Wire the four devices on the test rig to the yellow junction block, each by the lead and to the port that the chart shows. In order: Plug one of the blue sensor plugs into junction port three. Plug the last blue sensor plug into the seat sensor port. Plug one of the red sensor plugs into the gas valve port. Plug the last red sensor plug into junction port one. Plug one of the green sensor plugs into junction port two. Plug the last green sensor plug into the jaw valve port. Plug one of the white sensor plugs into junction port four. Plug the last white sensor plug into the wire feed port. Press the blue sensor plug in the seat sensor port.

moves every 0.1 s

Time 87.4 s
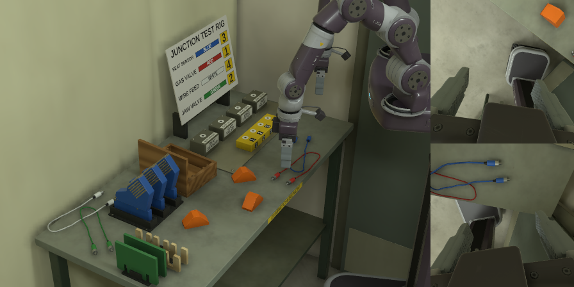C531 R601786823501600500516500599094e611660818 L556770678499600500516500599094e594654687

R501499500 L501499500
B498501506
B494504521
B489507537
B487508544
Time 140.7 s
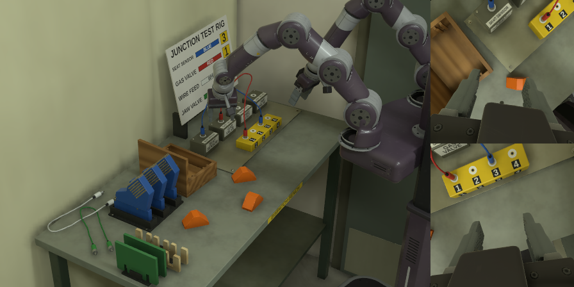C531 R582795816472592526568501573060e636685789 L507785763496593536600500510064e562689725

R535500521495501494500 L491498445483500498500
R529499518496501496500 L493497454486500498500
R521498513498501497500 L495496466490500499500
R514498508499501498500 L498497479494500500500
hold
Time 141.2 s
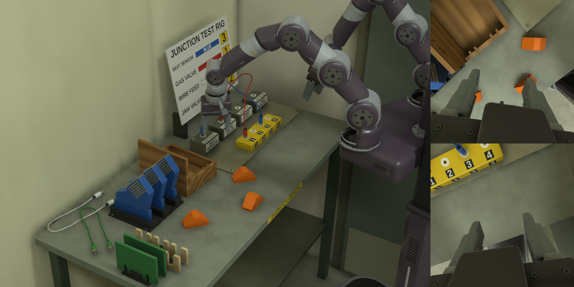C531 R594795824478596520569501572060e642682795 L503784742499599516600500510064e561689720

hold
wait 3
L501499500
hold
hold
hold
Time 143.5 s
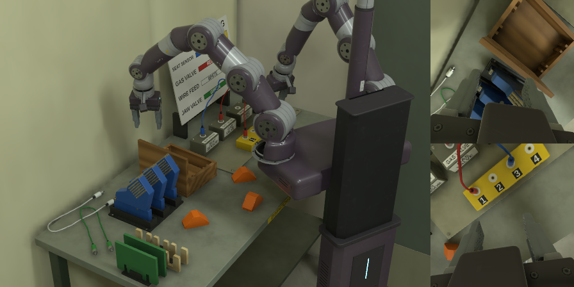C531 R555795808485596525585500552060e594682768 L446785751503599515599500484064e497689716

B504519490
hold
hold
hold
hold
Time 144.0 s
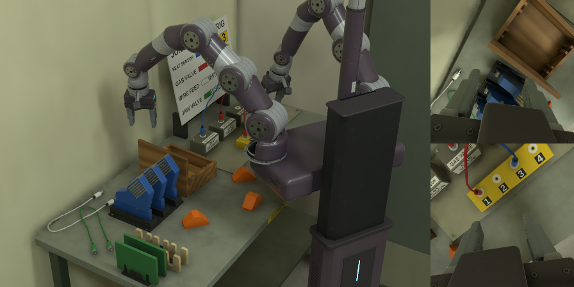C531 R554795807485596525586501550060e591682767 L443784753503599515598500482064e493689716

R499499499
hold
hold
hold
hold
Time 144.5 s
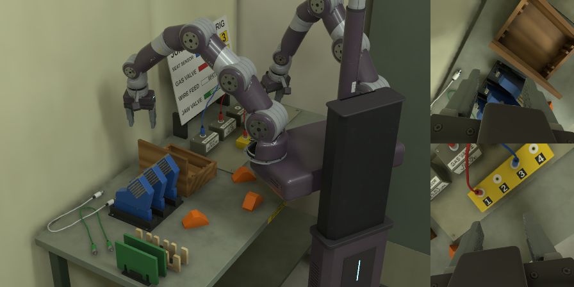C531 R553795807485596525586500550060e591682767 L443784752503599515598500483064e492689716

R507499501 L497502487498500501500
R513499503499500499500 L492505472496501501500
R519499504 L488506459494502501500
R523498505498501499500 L485504452492503502500
R526498506498501498500 L485502449490504502500
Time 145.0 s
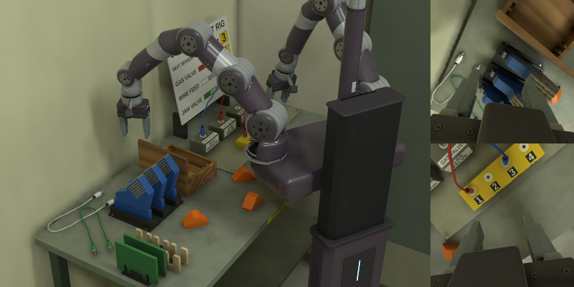C531 R560795809486596523587501550060e595681768 L437787737501600507598500480064e490690711

R527498507498501498500 L485500448489504503500
R527499508498501499500 L484499447488504503500
R526499507498501499500 L483500447488504503500
R525499507498500498500 L483502447487503504500
R525499506498500498500 L483504447486502504500
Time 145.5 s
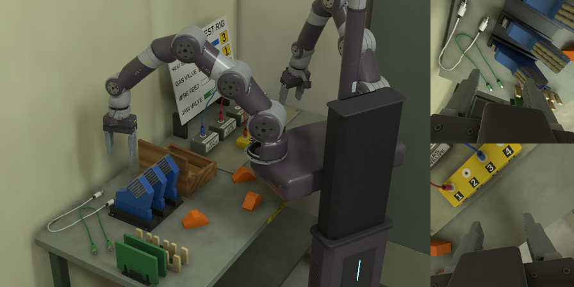C531 R573794813489597519587500549060e601680771 L428788709496599487596500473064e486691703

R525500505 L483506448486501504500
R525501505499501499500 L483508449486500505500
R526502505 L483512449486499505500
R526502504499501499500 L482514450486498504500
R525502504 L483518452485497504500
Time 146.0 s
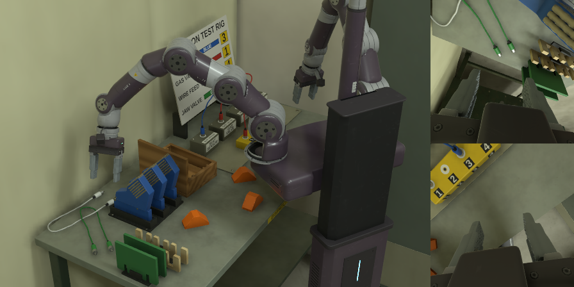C531 R586795816490598517587501549060e608679774 L418794682491593463597499474064e478699697

R525502505 L484522455485496505500
R526502505 L487525461486496505500
R525502504 L490526468487497504500
R521502503500501499500 L493522479489498503500
R516502502 L497517489492499502500
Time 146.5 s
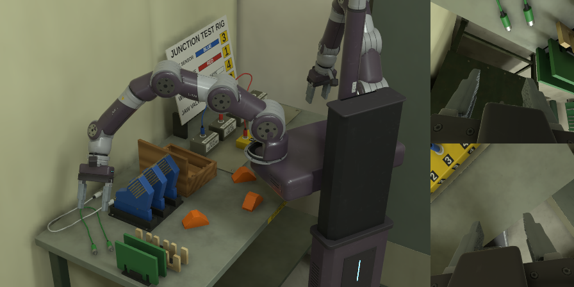C531 R597796818490598517588501548060e614679776 L411806663489582444598499480064e469714694

R509501501 L499509496
hold
L501499500
hold
R502499500 L501501500
